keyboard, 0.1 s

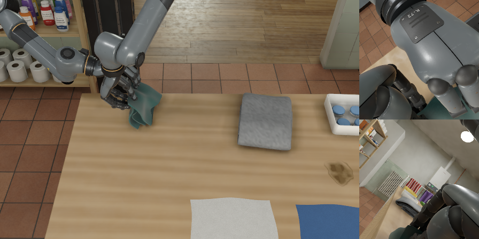R -142 853 1016, 63 78 -3, 78 -63 -4, 6, tips 15 30 123, 24 52 125, 6 52 127, -13 50 121. L -158 857 931, 58 81 5, 82 -58 -2, 6, tips 15 -27 124, 24 -49 124, 6 -50 125, -13 -47 121. Camera 1803, 0 71 70, 100 0 0

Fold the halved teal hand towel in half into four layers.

R> a9 f5 l1 x6 L> a9 f5 l1 x6
